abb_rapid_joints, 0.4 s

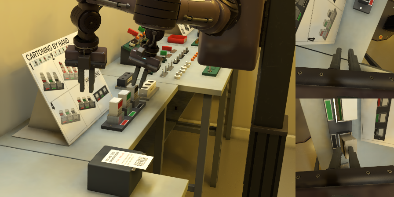R joints 113 22 -123 130 -61 -13 102, 370 -80 97, 26 0 -97, 97 0 26, 16. L joints 120 74 -116 119 -81 14 57, 411 299 185, 4 -17 -98, -97 -23 0, 15. Torso joints 782. Base. Camera -101 1540 612, 24 -92 -32, -96 -27 6
T_ROB_R: MoveAbsJ [112.9,21.8,-123.1,129.9,-61.4,-13.0,102.3], vmax, fine, tool0;
T_ROB_R: g_MoveTo 16.1;
T_ROB_L: MoveAbsJ [120.5,74.4,-115.7,118.5,-81.0,14.2,57.0], vmax, fine, tool0;
T_ROB_L: g_MoveTo 15.4;
Set_torso [781.8];
Set_base [0.0,0.0,0.0];

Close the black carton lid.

T_ROB_R: MoveAbsJ [112.7,21.9,-123.3,129.1,-61.2,-12.8,101.5], vmax, fine, tool0;
T_ROB_R: g_MoveTo 15.8;
T_ROB_L: MoveAbsJ [120.4,74.3,-115.7,118.4,-81.0,14.2,57.0], vmax, fine, tool0;
Set_base [-0.1,-0.1,0.0];
